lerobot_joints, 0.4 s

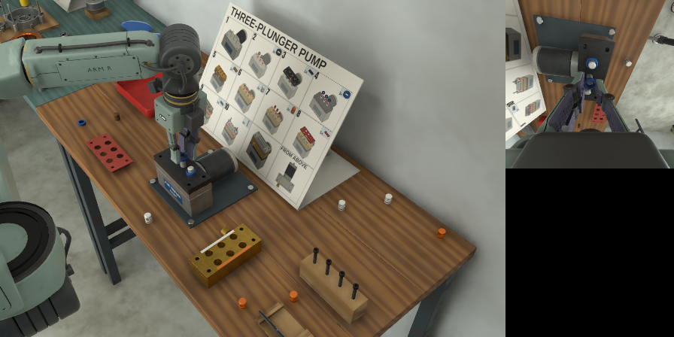R joints -91 108 79 117 -105 -96 52, 581 239 128, -3 14 -99, -98 -20 0, 18. Torso joints 617. Base. Camera 258 -492 826, 41 60 -69, 82 -57 -1
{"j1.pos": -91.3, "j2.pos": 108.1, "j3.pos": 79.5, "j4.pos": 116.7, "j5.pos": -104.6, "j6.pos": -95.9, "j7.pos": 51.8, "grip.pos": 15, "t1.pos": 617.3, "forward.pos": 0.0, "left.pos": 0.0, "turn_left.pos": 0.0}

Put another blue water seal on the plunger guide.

{"j1.pos": -92.7, "j2.pos": 105.9, "j3.pos": 78.9, "j4.pos": 118.8, "j5.pos": -102.1, "j6.pos": -95.0, "j7.pos": 65.5, "grip.pos": 7, "t1.pos": 618.5, "forward.pos": 0.0, "left.pos": -0.1, "turn_left.pos": 0.0}
